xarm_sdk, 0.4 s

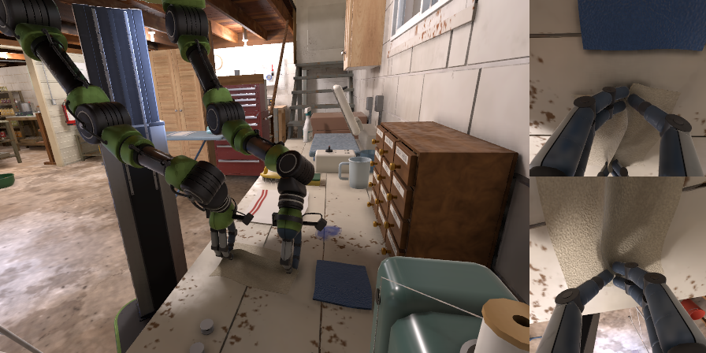R 542 104 861, 1 -1 -100, 62 -78 2, 0, tips 0 -14 146, 12 1 147, -12 0 146. L 671 220 858, -1 1 -100, 63 -78 -2, 0, tips 0 22 143, 12 6 144, -12 5 144. Camera 1137 -127 1278, -81 49 -31, 53 85 -5
right.set_servo_cartesian([541.8, 103.6, 860.6, 179.1, -0.1, 38.6])
right.set_gripper_position(0)
right.move_thumb(0.0, -14.3, 145.9)
right.move_index(11.5, 0.8, 146.5)
right.move_middle(-11.5, -0.4, 146.2)
left.set_servo_cartesian([671.0, 219.9, 857.7, -179.0, -0.1, 39.0])
left.set_gripper_position(0)
left.move_thumb(0.0, 22.2, 143.3)
left.move_index(11.5, 6.4, 143.6)
left.move_middle(-11.5, 5.1, 144.0)

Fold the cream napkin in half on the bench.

right.set_servo_cartesian([523.3, 60.9, 914.4, 179.2, -1.1, 40.1])
right.move_thumb(0.0, -1.1, 140.7)
right.move_index(11.5, -8.2, 142.3)
right.move_middle(-11.5, -8.6, 142.3)
left.set_servo_cartesian([650.9, 182.8, 914.7, -179.3, -0.2, 40.3])
left.move_thumb(0.0, 17.8, 142.1)
left.move_index(11.5, 7.1, 143.2)
left.move_middle(-11.5, 7.6, 142.5)
